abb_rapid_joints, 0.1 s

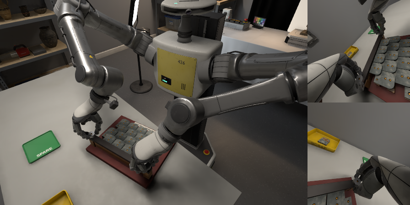R joints 125 41 -111 101 -92 73 -67, 591 -64 83, 1 1 -100, 85 -52 0, 18, tips 16 34 133, 26 68 135, 7 68 135, -11 47 60. L joints 122 79 -124 136 65 -34 62, 561 189 81, 1 0 -100, -85 53 -1, 18, tips 16 -34 133, 25 -68 135, 7 -68 135, -11 -47 60. Torso joints 556. Base. Camera 771 408 589, -58 -50 -64, -63 78 -4
T_ROB_R: MoveAbsJ [125.0,41.4,-111.2,101.3,-91.7,73.4,-67.4], vmax, fine, tool0;
T_ROB_R: g_MoveTo 18.1;
T_ROB_R: Set_thumb [15.8,33.7,133.4];
T_ROB_R: Set_index [26.2,67.8,135.3];
T_ROB_R: Set_middle [7.1,68.2,135.1];
T_ROB_R: Set_ring [-10.7,46.9,60.2];
T_ROB_L: MoveAbsJ [122.0,78.6,-124.2,135.8,64.6,-34.0,62.5], vmax, fine, tool0;
T_ROB_L: g_MoveTo 18.1;
T_ROB_L: Set_thumb [15.9,-33.7,133.3];
T_ROB_L: Set_index [25.4,-67.6,135.5];
T_ROB_L: Set_middle [6.9,-68.4,135.3];
T_ROB_L: Set_ring [-10.7,-47.0,60.1];
Set_torso [555.7];
Set_base [0.0,0.0,0.0];

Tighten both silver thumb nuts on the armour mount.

T_ROB_R: MoveAbsJ [125.0,37.2,-112.4,96.1,-85.7,80.2,-57.8], vmax, fine, tool0;
T_ROB_R: g_MoveTo 3.5;
T_ROB_R: Set_thumb [16.0,42.2,131.1];
T_ROB_R: Set_index [24.9,61.8,133.3];
T_ROB_R: Set_middle [6.8,62.6,133.0];
T_ROB_R: Set_ring [-10.7,47.0,60.3];
T_ROB_L: MoveAbsJ [122.8,78.8,-123.9,132.5,83.5,-26.9,33.5], vmax, fine, tool0;
T_ROB_L: g_MoveTo 3.5;
T_ROB_L: Set_thumb [14.8,-42.5,131.3];
T_ROB_L: Set_index [24.4,-62.1,134.1];
T_ROB_L: Set_middle [6.7,-62.8,133.2];
T_ROB_L: Set_ring [-10.7,-47.1,60.1];
Set_torso [556.6];
Set_base [-0.1,0.1,0.0];
